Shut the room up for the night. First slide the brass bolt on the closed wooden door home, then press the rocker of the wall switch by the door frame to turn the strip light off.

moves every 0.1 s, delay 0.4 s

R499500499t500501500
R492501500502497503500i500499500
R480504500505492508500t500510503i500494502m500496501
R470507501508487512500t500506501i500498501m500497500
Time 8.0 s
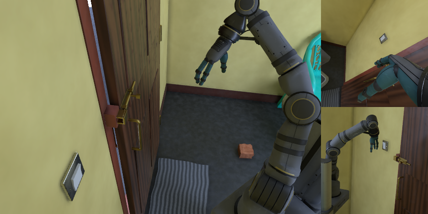C545 R542625410500600500418500443081t513490603i518589604m503589605e597625376

R464509501509484515500t500506501i500494501m500495500
R462509501510483516500t500503500i500497500m500491500
R461510501511483517500t500503500i500492500m500495500e497505509
R460511501511483517500t500503500i500495499m500492500e496504507
R460511502511483517500t500503499e494503506
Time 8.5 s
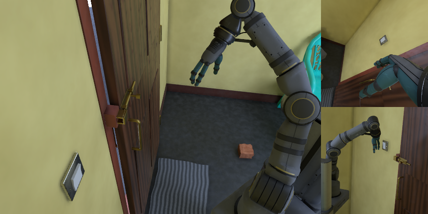C545 R537626411492600505423497436077t513497605i518586605m503587606e597626377

R461512502510482517500t500508500i500494499m500490500e493502506
R462513503510482517500t500502500i500501500m500499500e492503507
R462514502510483517500t500512500i500493500m500495499e491504508
R462514502511483517500t500503500i500498500m500496500e490505508
R462515503511483517500i500494500m500495500e489506510
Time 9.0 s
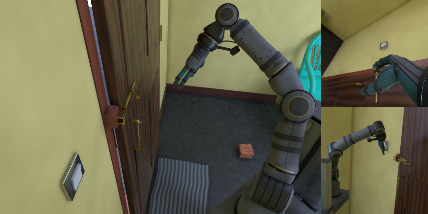C545 R521630412468594514442492419062t513501605i518576606m503577606e596628381

R463517503511483517500t500503499i500497499m500495500e488508511
R464519504510483517500t500503500e489511515
R466522503510483517500t500501500m500499500
R472518503508486514500t501513498i500491499m500495499
R482512501t500501500i500499500m500499500
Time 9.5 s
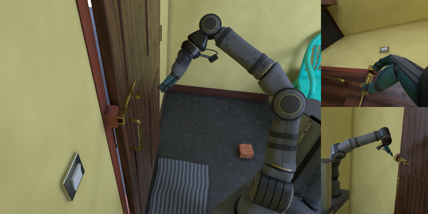C545 R506636414445582516464494407048t513509605i518570606m504569605e592629384

R491506500503496504500t500508499i500494500m500497500
R497502499t499495501i500504501m500502501
hold
Rm500502500
hold
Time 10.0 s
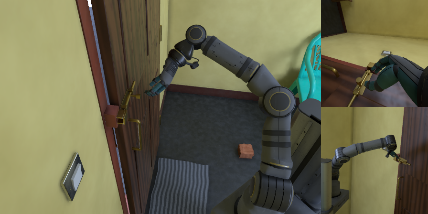C545 R495642415428569512483499401035t513517604i518564605m504565605e588634390

hold
hold
R499499499
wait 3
R492507500t500503500i500497500m500497500
R485514502t501507499i500496499m500498500
R480520504t500503500i500498500m500498500
R478522504t500503500i500498500m500499500
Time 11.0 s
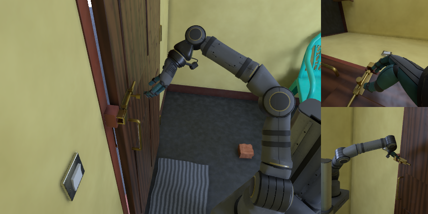C545 R494642415428568512483500401042t512513605i518567606m504567605e588634390

R480520503t501513498i500491499m500495499
R483517502t500501500i500498500m500498500
R487511501t500504500i500494500m500493500
Rt499501501i500496501m500490501
Rt500503500i500495500m500490500
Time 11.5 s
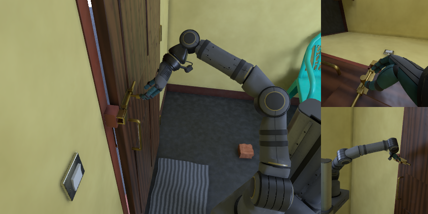C545 R490647417428568512484500401035t513517605i518564605m504565605e585637393

R497501497t500504500i500494500m500495500
R497500493t500502499i500497499
R496500487t501512497i500492498m500497499
R495500479t502522492i500487495m500493497
R494500474t503528488i499484493m500491496
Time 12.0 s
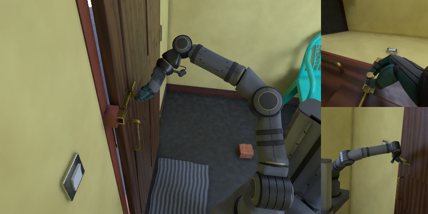C545 R485652417428568512484500401019t513523605i518556606m504554606e582639394

R495500473t503524490m500494497
R495500475t503522491i499484494
R496500482t502520492i500485495
Rt502518493i500488495m501496498
Rt502516494i499490496m501497499
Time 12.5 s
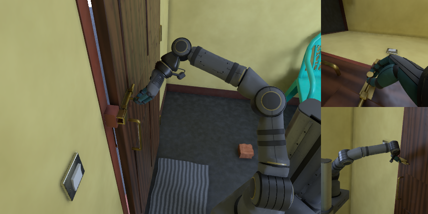C545 R484652413428568512483500401011t513527604i518551605m503549604e584637393

R498500496500500500500t502514495i500492497m501500500
Rt502513496i500494498m500501501
hold
Rt501515496i499493498m499499500e499497497
Re498494494
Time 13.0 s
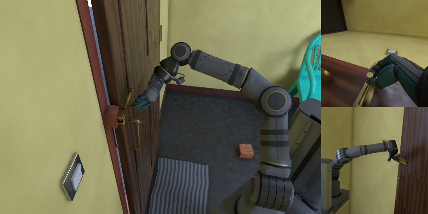C545 R483652407428568512483500401011t512525604i517550605m504548603e586635391

Re497491490
Rt501510498i500496499
R499500498t500503499i500499499m500501500
R499500499t501500500i500501500
R500499500t500499500i500502500m500503501
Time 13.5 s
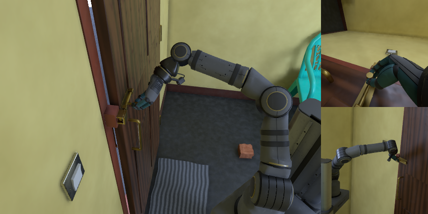C545 R483652407428568513483500402012t512524604i517550605m503547604e586634390

R502496500t500499499i500503500m500503500
R509489497t500498499i500503500m500504500
R516482488500500501500t500494499i500508500m500509500
R519475472t500493500i500510500m500512501
R517473456500500501500t500500501i500504500m500505501
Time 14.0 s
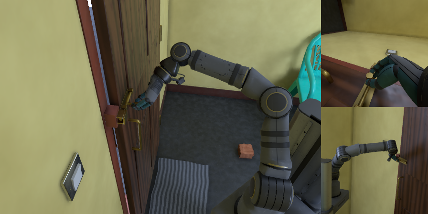C545 R483652407428568512483500401016t512522605i517551605m503549604e585633389

R509476442500500501500i500500501
R501482433500500502500t500505501m500496501
R493488429t500507500i500496500m500496500e514484470
R488492427500499502500t500507500i500494500m500495500
R484494427t500506500m500495500
